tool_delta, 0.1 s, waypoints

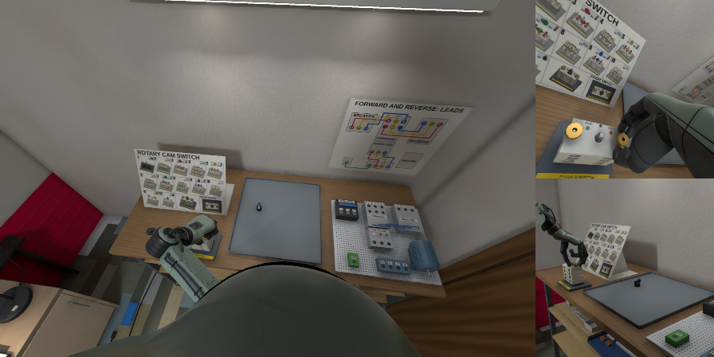R -254 840 355, 0 100 0, 52 0 86, 30, tips 20 32 149, 31 81 150, 9 80 150, -13 49 80. Base. Camera 952, 0 79 61, 100 0 0

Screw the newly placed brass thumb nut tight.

R501501501500500492500t500501499i500501500m500500500r500500500 B501500500
